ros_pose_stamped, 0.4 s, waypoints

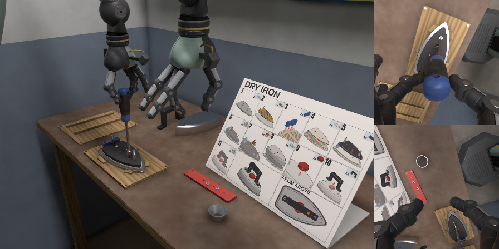R 380 -312 303, 0 0 -100, -90 43 0, 36, tips 0 -28 145, 23 102 130, 0 26 146, -23 102 129. L 447 -3 238, 1 0 -100, -99 -10 -1, 29, tips 0 25 145, 23 -79 145, 0 -22 147, -23 -77 145. Base. Camera -101 -686 550, 70 57 -43, 63 -78 -1
right_pose: {position: {x: 0.3802, y: -0.3116, z: 0.3035}, orientation: {x: -0.536, y: 0.844, z: 0.000, w: 0.001}}
right_gripper: {position: 0.0359}
right_thumb: {thumb_x: 0.0000, thumb_y: -0.0276, thumb_z: 0.1448}
right_index: {index_x: 0.0230, index_y: 0.1019, index_z: 0.1298}
right_middle: {middle_x: 0.0000, middle_y: 0.0261, middle_z: 0.1465}
right_ring: {ring_x: -0.0230, ring_y: 0.1020, ring_z: 0.1294}
left_pose: {position: {x: 0.4466, y: -0.0033, z: 0.2375}, orientation: {x: -0.742, y: 0.671, z: -0.002, w: 0.003}}
left_gripper: {position: 0.0294}
left_thumb: {thumb_x: 0.0000, thumb_y: 0.0246, thumb_z: 0.1445}
left_index: {index_x: 0.0230, index_y: -0.0788, index_z: 0.1445}
left_middle: {middle_x: 0.0000, middle_y: -0.0225, middle_z: 0.1471}
left_ring: {ring_x: -0.0230, ring_y: -0.0773, ring_z: 0.1453}
base: {forward: 0.0000, left: 0.0000, turn_left: 0.000}

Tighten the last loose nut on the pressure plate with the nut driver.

right_pose: {position: {x: 0.3804, y: -0.3112, z: 0.3036}, orientation: {x: -0.536, y: 0.844, z: -0.001, w: 0.001}}
right_gripper: {position: 0.0365}
right_thumb: {thumb_x: 0.0000, thumb_y: -0.0281, thumb_z: 0.1452}
right_index: {index_x: 0.0230, index_y: 0.1025, index_z: 0.1294}
right_middle: {middle_x: 0.0000, middle_y: 0.0262, middle_z: 0.1464}
right_ring: {ring_x: -0.0230, ring_y: 0.1028, ring_z: 0.1286}
left_pose: {position: {x: 0.4466, y: -0.0028, z: 0.2374}, orientation: {x: -0.742, y: 0.671, z: -0.002, w: 0.003}}
left_gripper: {position: 0.0446}
left_thumb: {thumb_x: 0.0000, thumb_y: 0.0336, thumb_z: 0.1443}
left_index: {index_x: 0.0230, index_y: -0.0897, index_z: 0.1386}
left_middle: {middle_x: 0.0000, middle_y: -0.0314, middle_z: 0.1465}
left_ring: {ring_x: -0.0230, ring_y: -0.0883, ring_z: 0.1393}
base: {forward: 0.0000, left: -0.0001, turn_left: 0.000}
